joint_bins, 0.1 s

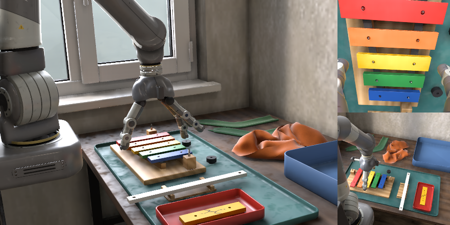R joints 65 -3 66 140 -8 48 -17, 381 14 833, 0 0 -100, 100 4 0, 152, tips 0 -90 176, 30 125 157, 0 88 178, -30 125 157. Torso joints 605. Camera 22 -1067 1197, 34 91 -25, 93 -36 -5

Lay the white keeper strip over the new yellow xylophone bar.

124 118 120 125 135 139 114 255 128 128 128 128 128 128 128 128 128 128 128 128 128
